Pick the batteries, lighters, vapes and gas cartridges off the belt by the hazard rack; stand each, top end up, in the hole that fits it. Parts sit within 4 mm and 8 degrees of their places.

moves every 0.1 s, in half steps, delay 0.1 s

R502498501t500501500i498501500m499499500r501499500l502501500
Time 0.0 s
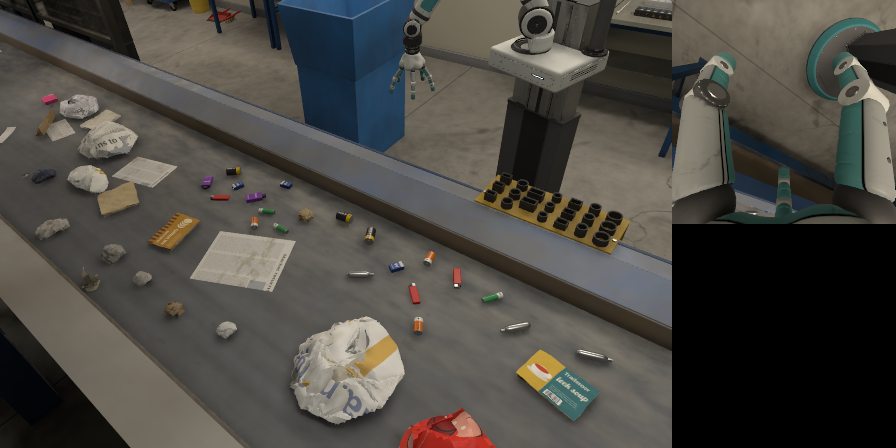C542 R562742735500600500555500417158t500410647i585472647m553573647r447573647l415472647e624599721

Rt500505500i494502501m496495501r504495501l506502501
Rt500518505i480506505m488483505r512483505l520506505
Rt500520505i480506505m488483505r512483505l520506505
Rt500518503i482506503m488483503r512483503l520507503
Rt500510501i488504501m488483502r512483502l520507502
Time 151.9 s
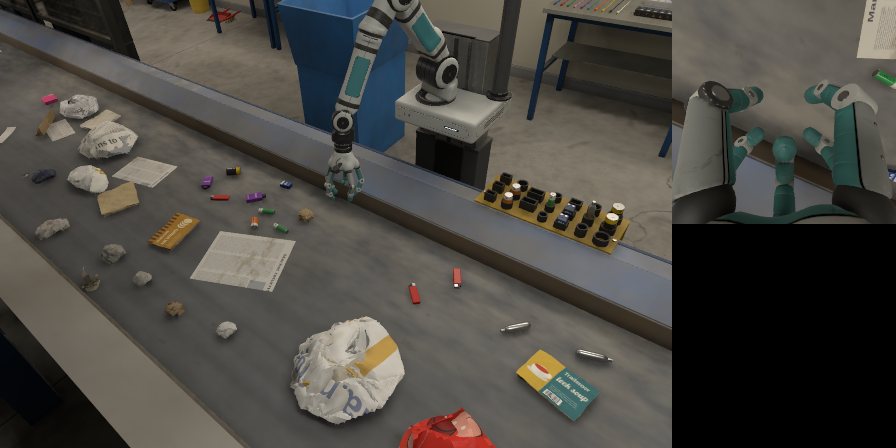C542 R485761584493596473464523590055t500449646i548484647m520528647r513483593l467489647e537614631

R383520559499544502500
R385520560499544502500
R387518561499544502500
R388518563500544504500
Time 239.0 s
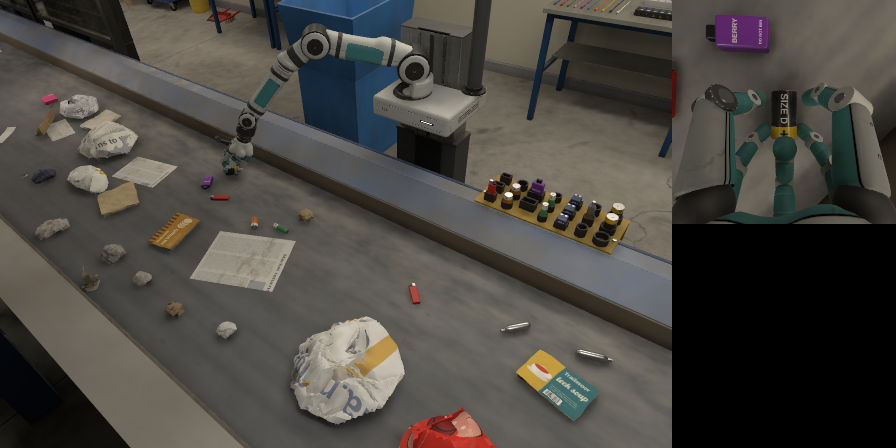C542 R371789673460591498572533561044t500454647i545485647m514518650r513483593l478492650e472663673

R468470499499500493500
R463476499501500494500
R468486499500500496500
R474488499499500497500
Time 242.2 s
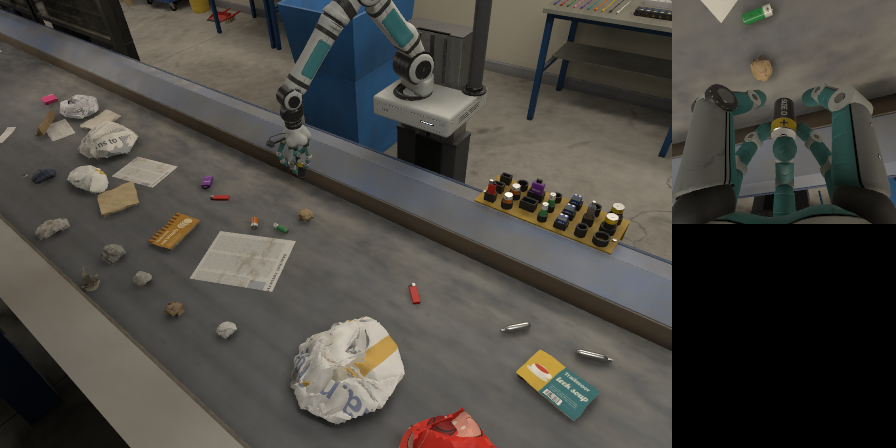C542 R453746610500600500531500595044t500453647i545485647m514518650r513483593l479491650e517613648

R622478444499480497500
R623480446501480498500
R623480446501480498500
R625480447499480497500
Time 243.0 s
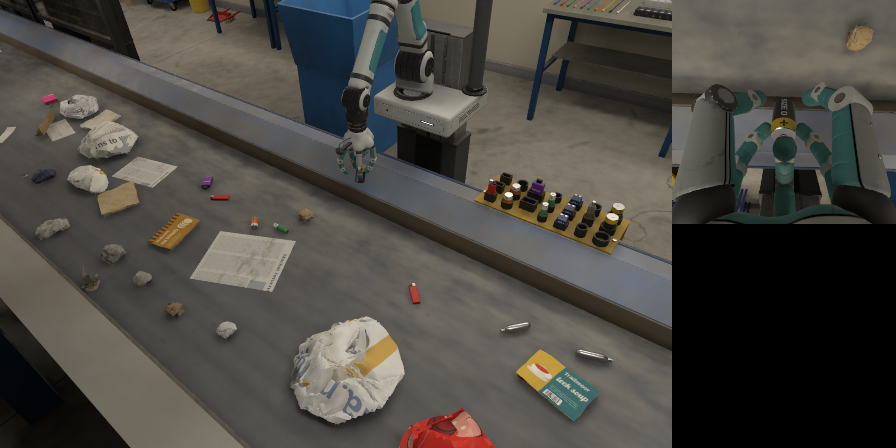C542 R507738586500600500501500600044t500453647i545485647m514518650r513483593l479491650e544604650

R627478457499478497500
R628478459499478497500
R630478460499480497500
R630478460500480496500
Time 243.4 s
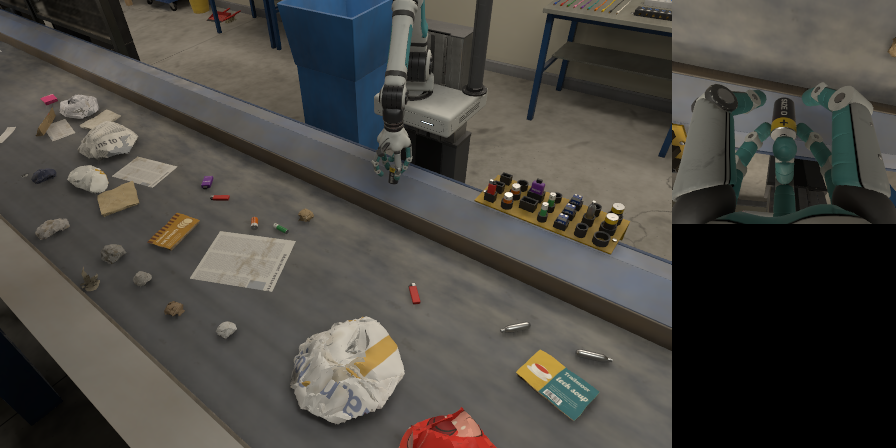C542 R531734577500600500486500599044t500453647i545485647m514518650r513483593l479491650e552603651

R629478462502478496500
R630480465507478494500
R630480465510478493500
R630478465514478493500
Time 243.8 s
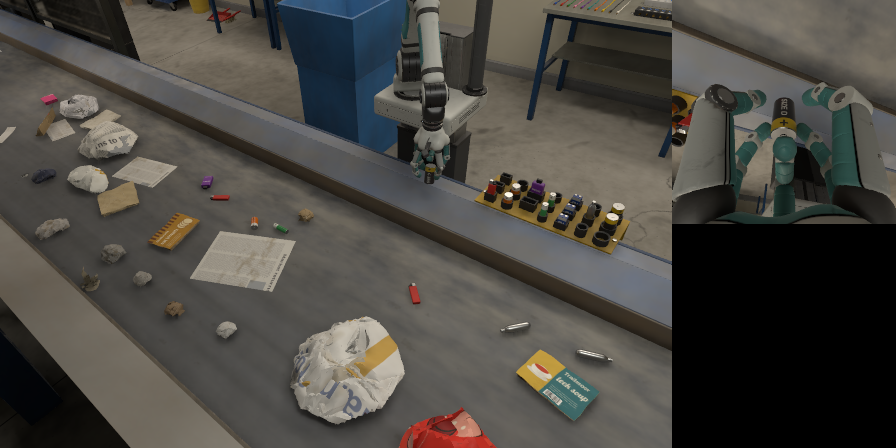C542 R563729568501600503469498595044t500453647i545485647m514518650r513483593l479491650e558604647

R632478466516478494500
R634480466518478495500
R630482469518478495500
R617484474515480496500
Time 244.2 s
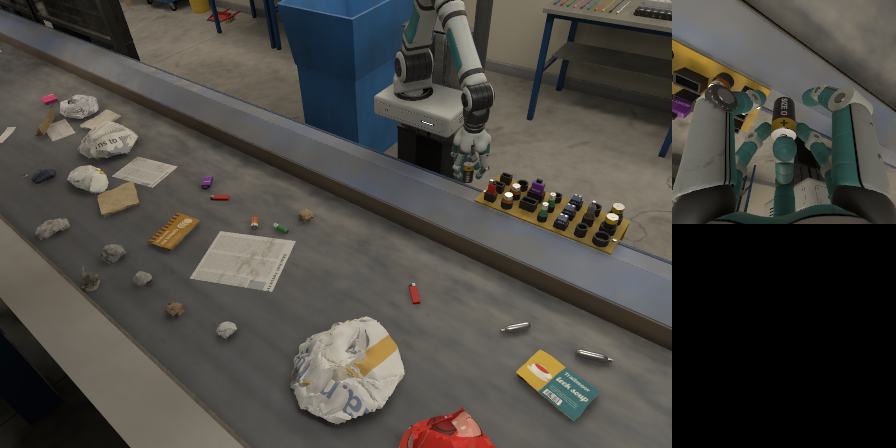C542 R591725560502599514453488588044t500453647i545485647m514518650r513483593l479491650e566609635

R599486481512484497500
R572490487508488497500
R545494492503492499500
R521496497501496498500
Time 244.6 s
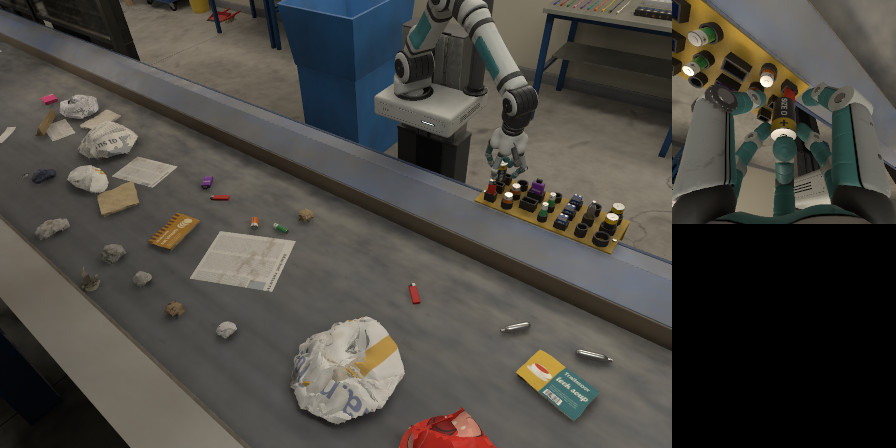C542 R613723556501597524442481579044t500453647i545485647m514518650r513483593l479491650e576616625

R506496501
hold
hold
hold
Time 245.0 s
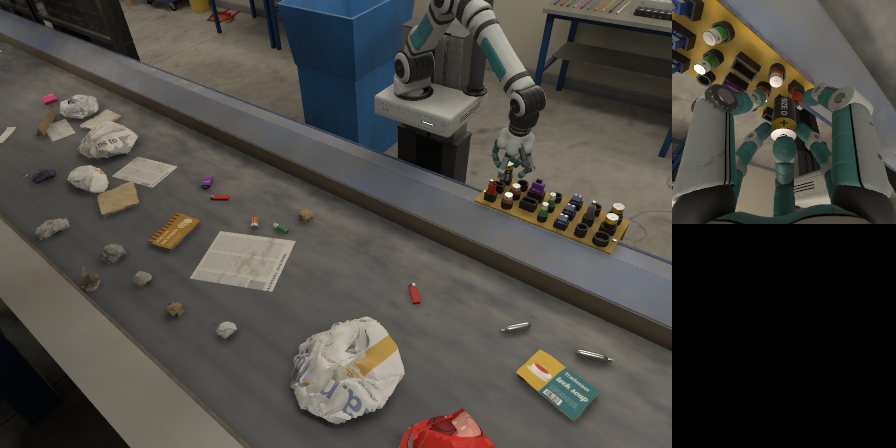C542 R616722555501597524441481578044t500453647i545485647m514518650r513483593l479491650e577617624

hold
R497498503
hold
R497498503
hold
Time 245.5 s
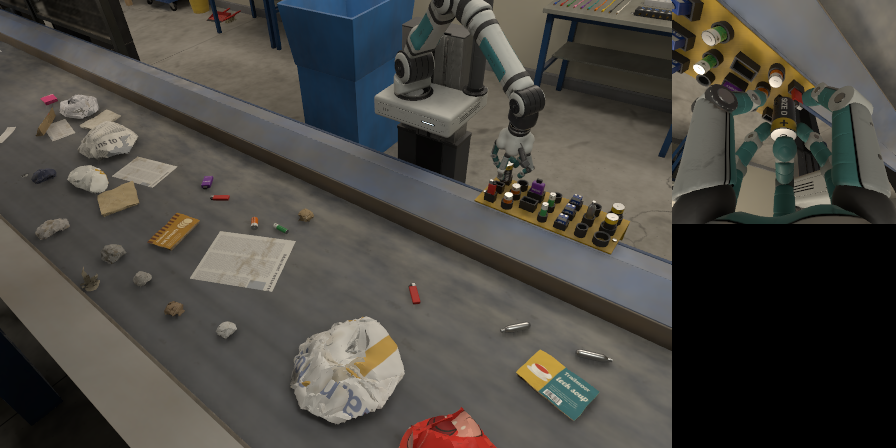C542 R616723555502597524441481578044t500453647i545485647m514518650r513483593l479491650e577617624

R498498504
hold
B500502500
B500507500
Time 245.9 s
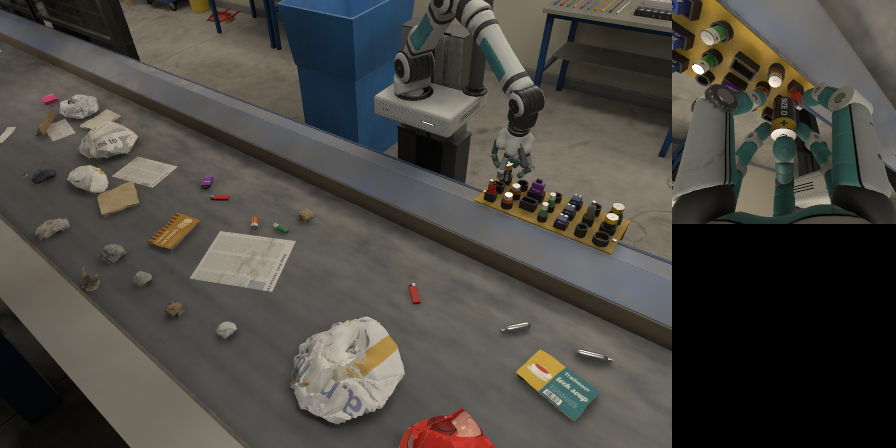C542 R615723555502597524441481578044t500453647i545485647m514518650r513483593l479491650e577617624

B500514500
B500523500
B499531500
B499537501
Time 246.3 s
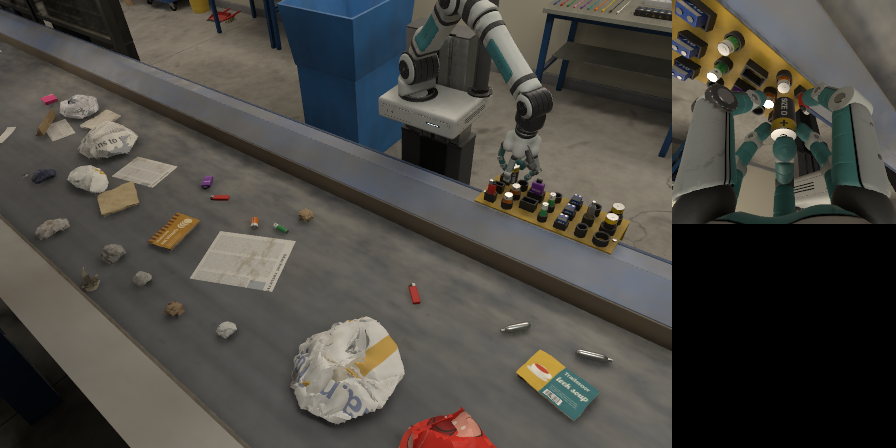C542 R621723551502597524441481578044t500453647i545485647m514518650r513483593l479491650e582617620

B500543501
B500548501
B499551500
B499553500
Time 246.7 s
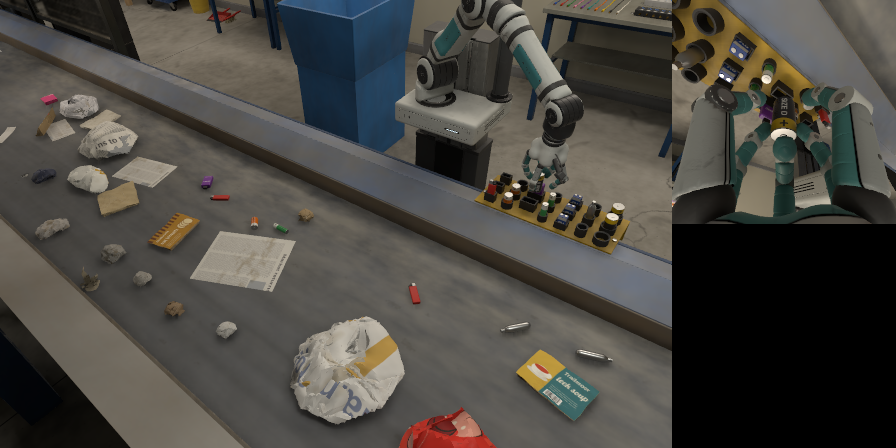C542 R636723538502597524440481578044t500453647i545485647m514518650r513483593l479491650e596617609

B500554501
B500554501
B499552501
B499549501
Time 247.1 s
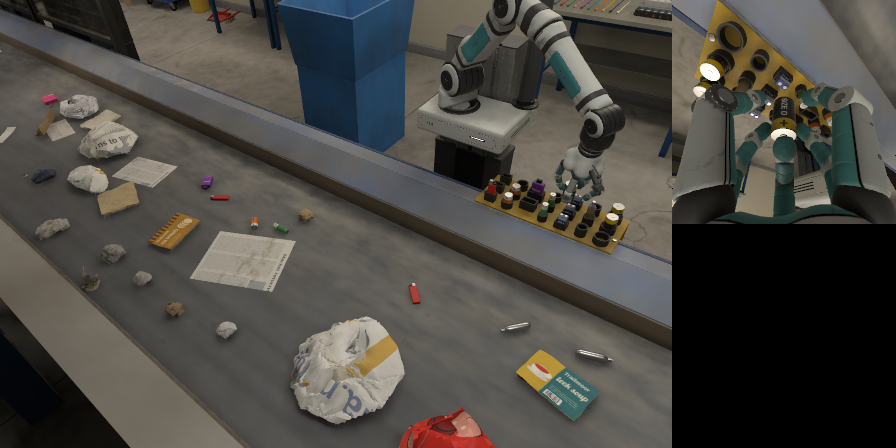C542 R653723525501597524440481578044t500453647i545485647m514518650r513483593l479491650e614617594

B500545500
B500540500
B500533501
B500526501
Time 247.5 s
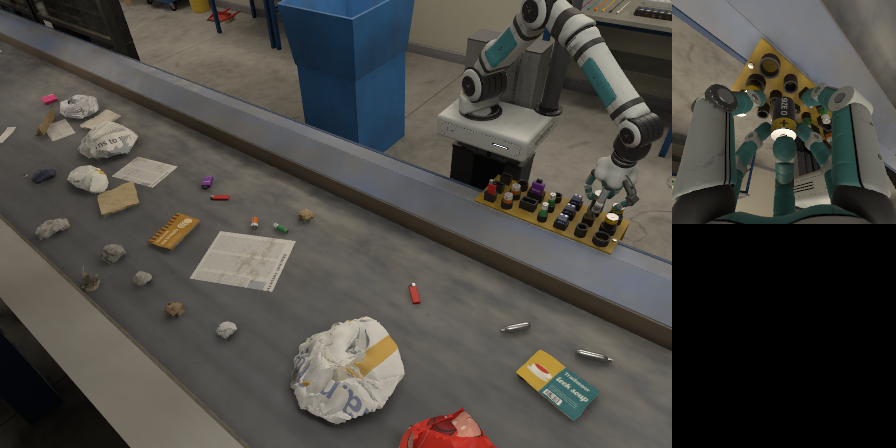C542 R670723512501597525440481578044t500453647i545485647m514518650r513483593l479491650e629617582

B500518500
B499510500
hold
hold
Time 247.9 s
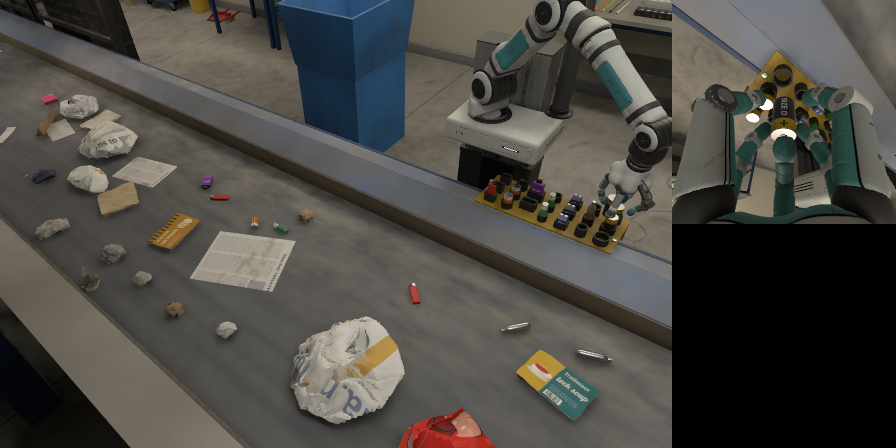C542 R675723508501597525440481578044t500453647i545485647m514518650r513483593l479491650e636617577

hold
hold
hold
hold
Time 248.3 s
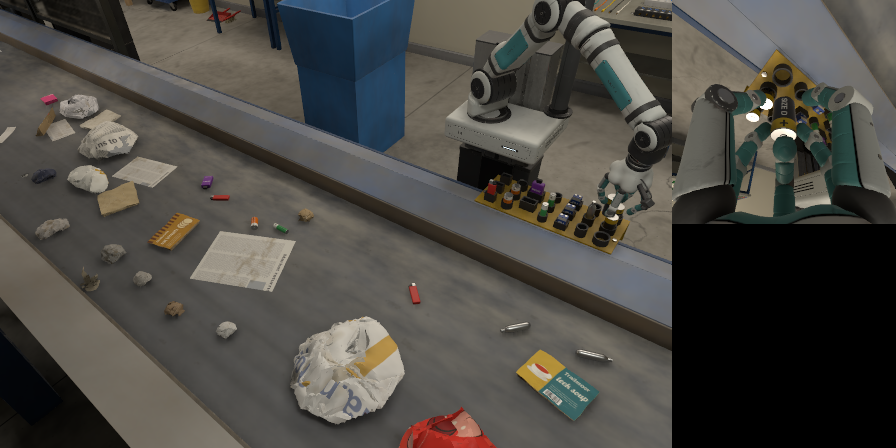C542 R675723508501597524440481578044t500453647i545485647m514518650r513483593l479491650e636617577

hold
hold
R500516500
R503536499503500499500
R505552498504500500500
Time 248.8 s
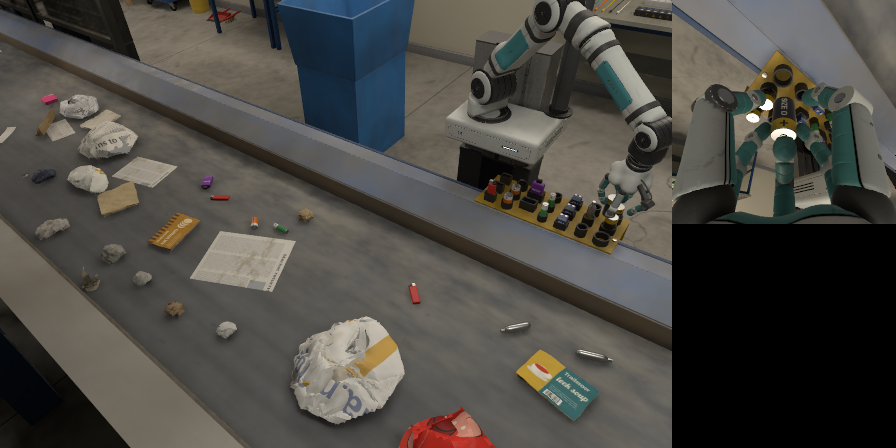C542 R675724508501597524440481578044t500453647i545485647m514518650r513483593l479491650e636618576

R503558497503500499500
R503554499503500499500
R499542502
R499528502
